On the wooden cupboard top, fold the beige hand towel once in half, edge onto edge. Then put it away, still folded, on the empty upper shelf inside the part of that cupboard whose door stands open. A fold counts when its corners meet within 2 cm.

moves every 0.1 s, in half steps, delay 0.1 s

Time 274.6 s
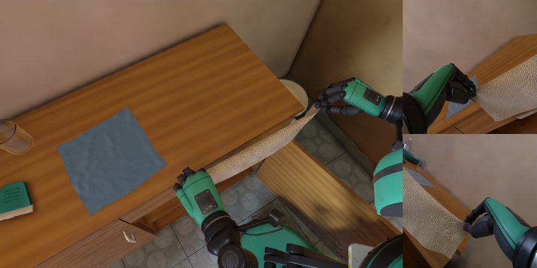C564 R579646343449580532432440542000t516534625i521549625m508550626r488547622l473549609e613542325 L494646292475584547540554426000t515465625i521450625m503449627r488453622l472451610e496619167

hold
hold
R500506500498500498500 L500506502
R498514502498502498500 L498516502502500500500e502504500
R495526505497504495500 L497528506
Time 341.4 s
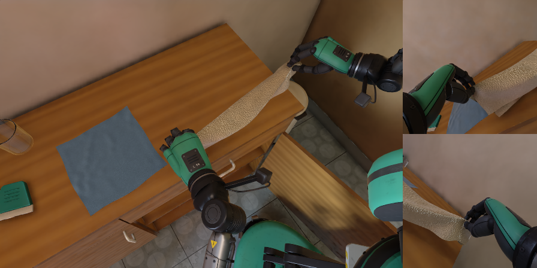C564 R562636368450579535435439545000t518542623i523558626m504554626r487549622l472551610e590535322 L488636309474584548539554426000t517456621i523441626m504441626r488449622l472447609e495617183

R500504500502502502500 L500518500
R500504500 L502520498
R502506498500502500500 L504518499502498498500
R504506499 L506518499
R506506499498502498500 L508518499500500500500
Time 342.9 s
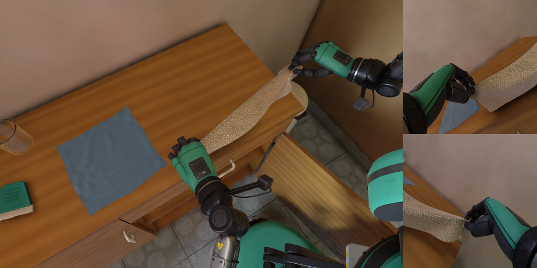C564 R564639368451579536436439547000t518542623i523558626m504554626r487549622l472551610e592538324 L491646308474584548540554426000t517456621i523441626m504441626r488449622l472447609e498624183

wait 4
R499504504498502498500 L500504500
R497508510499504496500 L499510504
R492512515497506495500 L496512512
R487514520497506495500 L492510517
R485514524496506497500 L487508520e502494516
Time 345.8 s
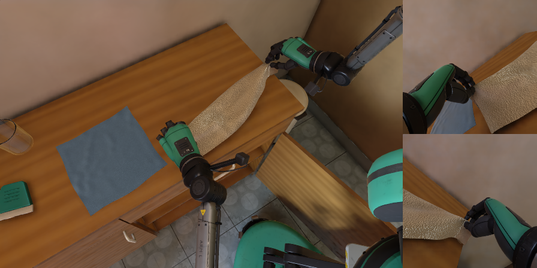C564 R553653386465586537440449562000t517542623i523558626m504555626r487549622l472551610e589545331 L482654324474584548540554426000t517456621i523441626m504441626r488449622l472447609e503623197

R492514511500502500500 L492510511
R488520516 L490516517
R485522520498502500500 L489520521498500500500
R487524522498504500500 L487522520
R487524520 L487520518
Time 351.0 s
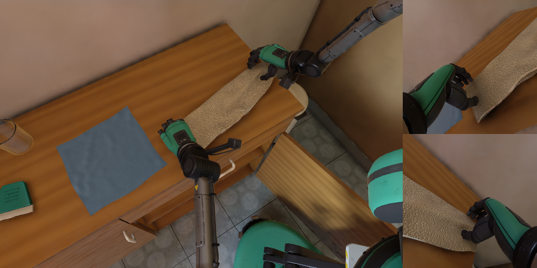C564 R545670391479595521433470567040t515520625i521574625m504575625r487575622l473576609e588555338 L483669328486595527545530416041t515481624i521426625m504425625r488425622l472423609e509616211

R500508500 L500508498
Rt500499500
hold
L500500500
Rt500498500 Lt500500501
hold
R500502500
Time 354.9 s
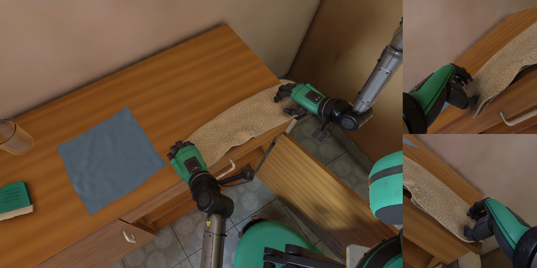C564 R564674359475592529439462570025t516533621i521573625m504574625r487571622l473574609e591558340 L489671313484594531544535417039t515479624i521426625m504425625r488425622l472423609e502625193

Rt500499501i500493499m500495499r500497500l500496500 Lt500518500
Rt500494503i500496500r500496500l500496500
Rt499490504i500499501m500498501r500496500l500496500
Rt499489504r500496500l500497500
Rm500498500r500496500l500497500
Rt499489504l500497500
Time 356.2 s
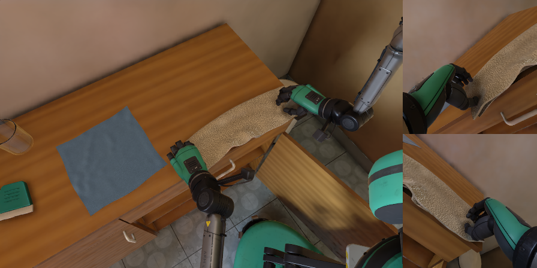C564 R564674359476593528439463570015t516537621i521567625m504568625r487563621l472564609e591558340 L489671313484594531544535417041t515482624i521426625m504425625r488425622l472423609e502625193

R515502496i500499500 L497512492
R517504494r500499500 L497514492t499514500
R513506494m500499500 L497514492t498512500
R509506495r500499500 L497514494
R506506499m500499500 Lt498508499
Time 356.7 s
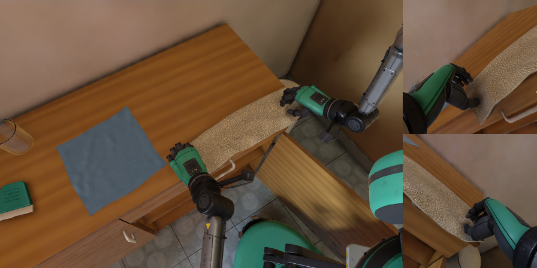C564 R567674357476593528439463570017t516535622i521566625m504567625r487562622l472563609e590557339 L489671311484594530545534417049t516489625i521426625m504425625r488425622l472423609e502625192

Lt499500499
Rm500499500l500499500 Lt499494500
Rr500499500 Lt499491500
R502506500t498491502m500499500 Lt499489500
Lt499487500
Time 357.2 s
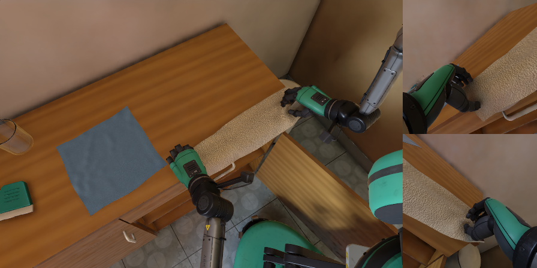C564 R568674357476593528439463570016t517535622i521566625m504567625r487562622l472563609e590557339 L489673311484594530545534417053t515494624i521426625m504425625r488425622l472423609e502625191

Lt499485500
Lt499483499
L497500504t500482499
Lt500481498
Lt501480498
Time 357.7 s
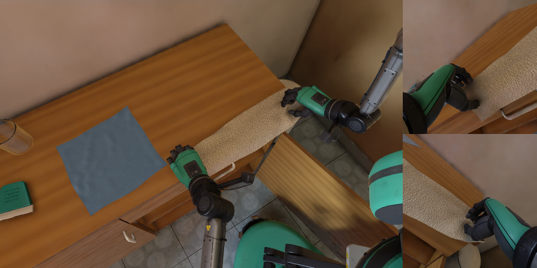C564 R568674357476593528439463570016t516535622i521566625m504567625r487561622l472562609e591557339 L489672310484594529545533417048t514489625i521426625m504425625r488425622l472423609e502625191

Lt501480498
Lt501480498
hold
R500502502 L495504505t501486498
R500496502500498502500 L499496504504500503500t501497499
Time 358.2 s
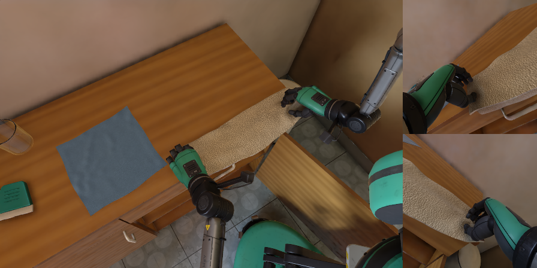C564 R568674357476593527439463570017t516535622i521566625m504567625r487561622l472562609e591557340 L489672311484594529545533417028t515469623i521426625m504425625r488425622l472423609e502625191

R502486500503498505500 L502484500506502503500t500502500
R504476499507498505500 L503476496509502505500t500504501i500502500m500502500r500501500l500502500
R503468496509498507500t499495501i500501500m500501500r500502500l500502501 L503470496511500506500t500512502i500499500m500499500r500499500l500499500
R503464494509496509500t500498501r500504500l500505501 L503470494511500506500i500501500m500501500r500501500l500501500
R508470489511496510500t500494501i500507501m500507500r500512500l500511500 L508474487513500506500t500512501i500495500m500496500r500496500l500496500
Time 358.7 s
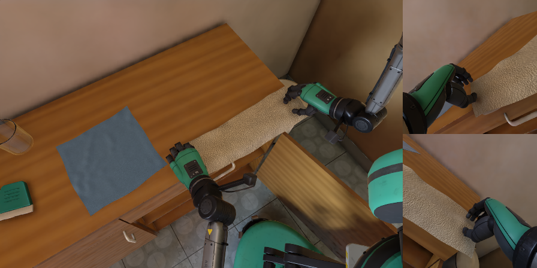C564 R568668357471590531439457567025t515526624i521566625m504567625r487562622l472564609e590555338 L489667311481591536543541420034t515475624i521426625m504426625r488425622l472423609e501626189

R515480480512496512500t500497500i500505500m500505500r500506500l500507500 L515484478515500508500t500504500i499500500m500501500r500500499l501500500
R523492469516496514500t500495500i500506500m500506500r500509500l500509499 L525494467519500511500t500507500i500495500m500495500r500495500l500495500e509534453
R528502459518498517500t500500499i500501500m500501500r500503500l500502500 L530502458520500513500t500502500i500499500m500499500r500499500l500499500
R530506458518498517500t500495500i500504500m500504500r500506500l500506500 L533506452523498511500t500506500i500494500m500494500r500494500l500494500
R528506458516498516500t500490500i500509500m500509500r500509500l501507500 L533506454523498511500t500505500m500495500
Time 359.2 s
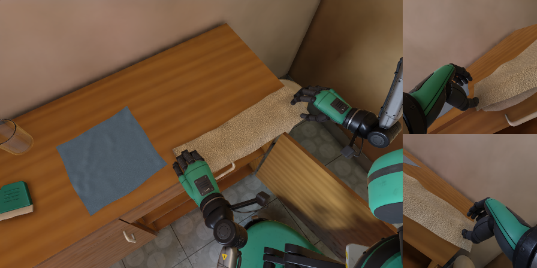C564 R572664351461583540443444560037t515521624i521573625m504573625r487573622l472575609e594561341 L493664304474584548539555426047t515484624i521422625m504422625r488422622l472420609e503633178

R523506465512498514500r500509500l500509500 L527506463517500508500t500504500m500496500r500496500
R517506476509498511500l500506500 L520506474511500508500
R510504487 L510504485507500505500
R503502494502500502500
R500500498
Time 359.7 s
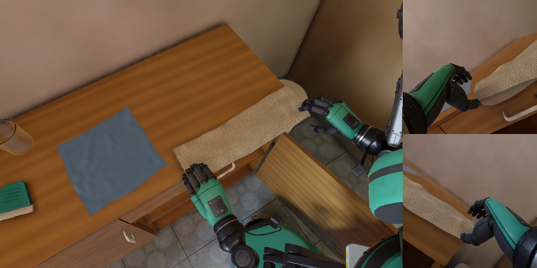C564 R577665343452574547448433552055t515512624i521582625m504582625r487583622l472585609e599575345 L499665296467574559535567435055t515488624i521418625m504418625r488417621l473415609e510643167

hold
hold
hold
hold
hold
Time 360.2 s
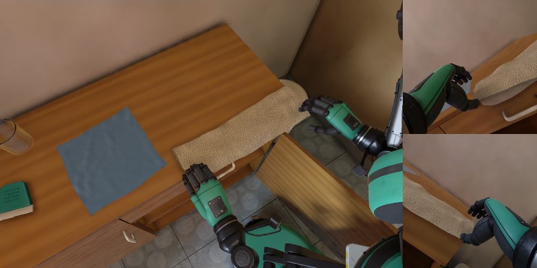C564 R577665343452574548448432552056t515511624i521582625m504582625r487583622l472585609e600576345 L499665296467574559535567435055t515488624i521418625m504418625r488417621l473415609e510643167

Rt500501500i500499500m500499500r500499500 L500500500t500498500i500501500r500501500
R504506501504500503500t500502500r500496500l500496500 L500506500504498501500r500504500l500504500
R508516503505500505500t501509500i500496500m500498500r500494500l500494500 L500514498508498503500t500491500i500504500m500502500r500506500l500506500
R514528504509500507500t500502500i500498500m500498500r500498500l500499500 L501522496513498508500t500498500i500502500r500502500l500501500
R518534504511500510500t500504500i500495500m500495500r500495500l500497500 L501528494517496510500t500496500i500505500m500507500r500505500l500503500e540536489
R516528502509500507500t500503500i500495500m500495500r500495500l500496500e522550499 L503526494515498508500t500496500i500505500m500505500r500505500l500504500
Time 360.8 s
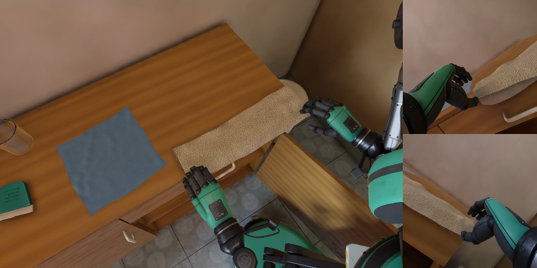C564 R579669344449569551451428549048t515516624i521579625m504580625r487578622l472581610e602582346 L498668296464568563534573440048t515483624i521421625m504420625r488422622l473419610e514647166

R512518502505500505500t500504500i500495500m500495500r500495500l500496500e523528495 L502516498511498506500t500496500m500505500l500503500
R506512501505500505500t500504500i500495500m500495500r500497500l500496500e523518495 L500510498508498503500t500496500i500504500m500505500r500503500l500503500e512508500
R506512501t500502500i500499500m500499500e523518495 L502510498506498503500t500495499m500502500r500502500l500503500e516512498
R506514501504500503500t501512498i500494499m500497499e521518495 L500512498506498503500t501485497i500508499m500504499e512510498
R506514501503500505500t500501500i500499500m500499500e519518495 L500512500508500503500t500499500i501500500m500501500e520514501
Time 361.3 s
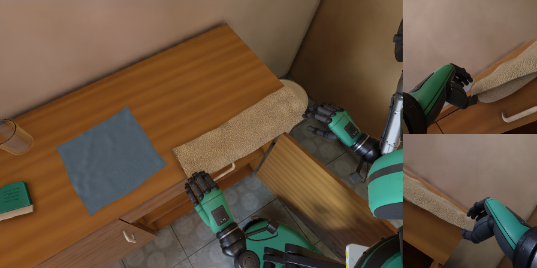C564 R582674345446564555455423545037t515521624i521573625m504574625r487572622l472575609e608590345 L499672295460561568532579447034t515476624i521428625m504427625r488428622l472425610e520652165

R501514504503498505500t500509498i500494499m500496499e513518496 L497514504509500505500t500494499i500504500m500503500e520514505
R499512508504498503500t499496501i500502501m500499501e506514497 L497518506509498505500t499508502i500498501m500500501e513508506
R499508508e502508498 L497510506e509506509
Rm500501500e500504498 L500504502502500502500t500506501m500499500
hold
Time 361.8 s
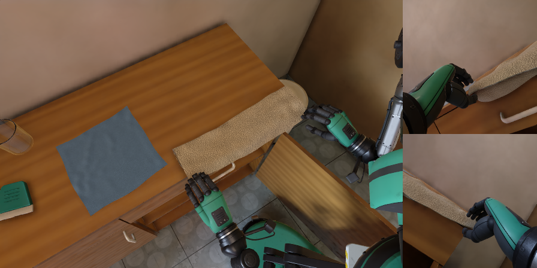C564 R582677346444561556456421542032t515524624i521571626m504571626r487572622l472574609e610594344 L498675296457556571529583453033t515477625i521429626m504429626r488428622l472426610e524654166

Rt500499500
hold
R500500502 L498500502502500500500
R497500504498500500500 L495500503
R495502507494500497500 L495500505502500500500
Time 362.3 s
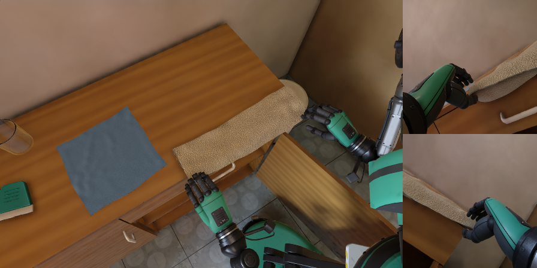C564 R582677346444561556456421543034t515523624i521572626m504572625r487572622l472574609e610594344 L498675297457555572528584453034t515478624i521429626m504429625r488428622l472426610e524654166

R495502509495500495500 L493500507502500502500
R495502509495498493500 L493502509502500502500
R493502509495498495500e504480499 L493502509502500500500
R492502511e498486502 L493502509502500500500
R492502513498500498500e500490500 L492500511
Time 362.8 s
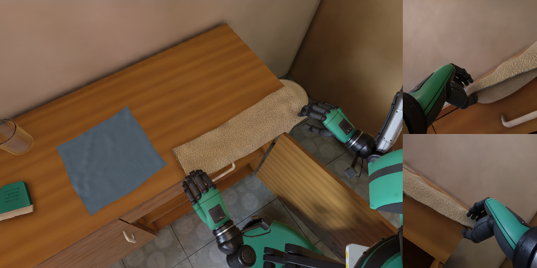C564 R581678349446566552453425546034t515523624i521572626m504572625r487572622l472574609e613590344 L496675299456553573528585455034t515478624i521429626m504429625r488428622l472426610e524654169

R492500515e500490500 L492500513
R492498515e500490500 L492496513
R492498515e496492501 L490498513
R492498515 L492498513
R492496511 L495496509
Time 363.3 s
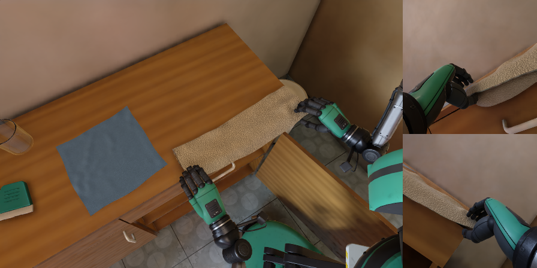C564 R578678353447567552452425546034t515523624i521572626m504572625r487572622l472574609e613587344 L494675302456553573528585455034t515478624i521429626m504429625r488428622l472426610e523653172

R493492509 L495494505
R497486504 L497490504
R500482500 L500486502
R500484500 L500488500
R500490500 L500492498
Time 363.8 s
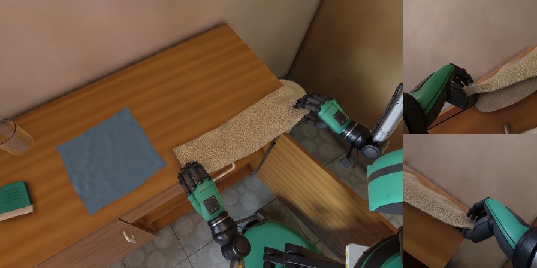C564 R577675354447567552452425546034t515523624i521572626m504572625r487572622l472574609e614584343 L493673304456553573528585455034t515478624i521429626m504429625r488428622l472426610e523653174

R500494500
hold
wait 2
Rt500501500i500498500r500496500l500495500 L500500500t500498500i500502500r500505500l500505500
R502500500498498500500t501507499i500495499m500499500r500493500l500493500 Lt500492499i500505499m500502500r500507500l500507500
Rt500502500i500496499r500498500l500499500 L500502500t500496500i500504500m500505500r500504500l500503500
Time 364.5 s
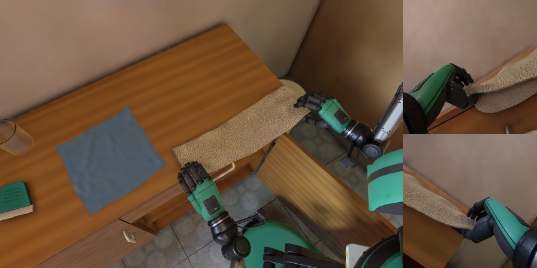C564 R577674354447567552452425546034t515523624i521571626m504572625r487571622l472573610e615582342 L493672303456553573528585455033t515478624i521429626m504429625r488429622l472427610e523653173

Rt500504500i500495500m500496500r500496500l500497500 Lt500492498i500504499m500502499r500503500l500504500
Rt500503500m500496500 L502502498t500500501i500501500m500501500r500501500l500502500
R502500498i500496500m500496500r500495500l500495500 L502502498t500498500i500504500m500504500r500503500l500504500
R503502496t500504500i500497500m500496500 L502504498t500499501m500504501
R503502496i500495500m500496500r500496500l500495500 L500504498t500496500i500504500m500505500r500504500l500504500
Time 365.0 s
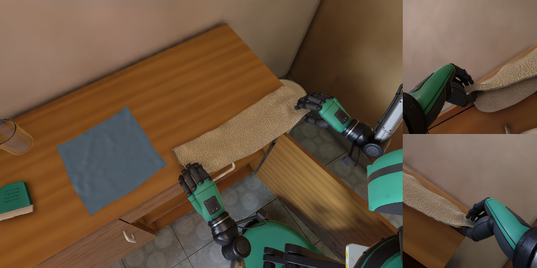C564 R578674354446567551452426546022t515529624i521564625m504567625r487565622l472567610e615582342 L493673303456553573528585455023t515471624i521435625m504432625r488435622l472433610e523653173

R502500498t500503500m500496500 L501502496t500496500i500503500m500505500
R502500498t500503500i500495500m500496500r500496500l500496500 L501502496t500492498i500504499m500503499r500505500l500505500
R503500496t500504500m500496500 L503502496t502481493i499511497m500505498r500505500l500504500
R503502496i500496500m500496500r500496500l501496500 L502502498t503471487i499516494m500508497l500504500
R503502496t500504500m500496500 L502502498t503475488i499514494
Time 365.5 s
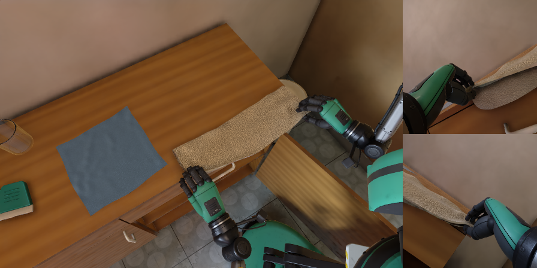C564 R578675353446567551452426546011t515533624i521558626m504561625r487559622l472561610e614583343 L494674302456553573528585455006t515462623i521442624m504440624r488442622l472440610e523654173

R502502498t500504500i500495500m500496500r500495500l500495500 L502502498r500501500
R502500498t499504500i500494500m500495500r500494500l500494500 L501504496t503477489i500514495m501506498r500502500l500501500
R502500498t499504500i500494499m500495500r500494499l500494500 Lt503477489l500502500
Rt500505500i500493498m500495500r501493499l500494499 Lt503476489i500516494m501507497r500502500
Rt500507499m500494499 Lm500507497r500502500l501502500
